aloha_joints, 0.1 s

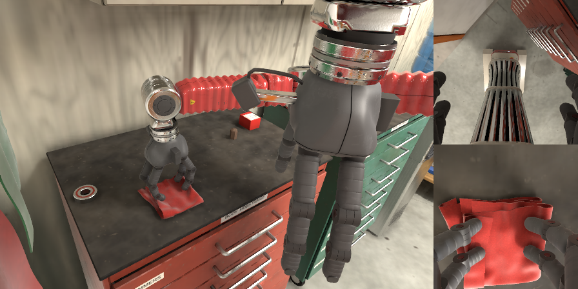R joints 76 29 -76 58 -106 93 -17, 629 -277 21, -5 -5 -100, -71 -70 7, 46, tips 19 -33 146, 18 29 147, -18 29 147, -18 -33 146. L joints 132 14 -111 102 -51 75 -15, 399 -5 266, 0 0 -100, 0 -100 0, 126, tips 18 74 147, 18 -74 147, -18 -74 147, -18 74 147. Torso joints 566. Camera 477 235 479, 8 -84 -53, -99 -14 7
[2.307, 0.240, -1.942, 1.780, -0.896, 1.312, -0.258, 1.00, 0.018, 0.074, 0.147, 0.018, -0.074, 0.147, -0.018, -0.074, 0.147, -0.018, 0.074, 0.147, 1.328, 0.511, -1.322, 1.017, -1.844, 1.627, -0.296, 0.37, 0.019, -0.033, 0.146, 0.018, 0.029, 0.147, -0.018, 0.029, 0.147, -0.018, -0.033, 0.146, 0.566]

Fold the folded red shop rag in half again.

[2.307, 0.240, -1.943, 1.779, -0.896, 1.312, -0.259, 1.00, 0.018, 0.074, 0.147, 0.018, -0.074, 0.147, -0.018, -0.074, 0.147, -0.018, 0.074, 0.147, 1.330, 0.501, -1.323, 1.001, -1.845, 1.625, -0.301, 0.44, 0.019, -0.039, 0.146, 0.018, 0.033, 0.147, -0.018, 0.034, 0.147, -0.018, -0.039, 0.146, 0.566]
